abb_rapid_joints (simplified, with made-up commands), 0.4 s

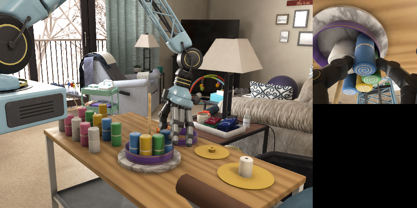R joints -10 49 -33 111 34 50 68, 573 -137 117, -28 12 -95, -39 -92 0, 38, tips 0 -32 176, 30 100 174, 0 29 178, -30 103 174. Torso joints 553. Camera -226 -736 473, 75 61 -24, 64 -77 1
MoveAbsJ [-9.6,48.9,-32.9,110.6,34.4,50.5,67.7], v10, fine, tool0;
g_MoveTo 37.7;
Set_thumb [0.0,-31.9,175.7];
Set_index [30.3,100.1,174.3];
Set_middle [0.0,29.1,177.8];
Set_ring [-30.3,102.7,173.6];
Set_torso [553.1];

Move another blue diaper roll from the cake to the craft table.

MoveAbsJ [-11.2,44.8,-35.2,111.2,31.7,53.7,69.4], v150, fine, tool0;
g_MoveTo 23.2;
Set_thumb [0.0,-22.5,173.5];
Set_index [30.3,97.8,175.4];
Set_middle [0.0,14.0,173.8];
Set_ring [-30.3,107.6,170.6];
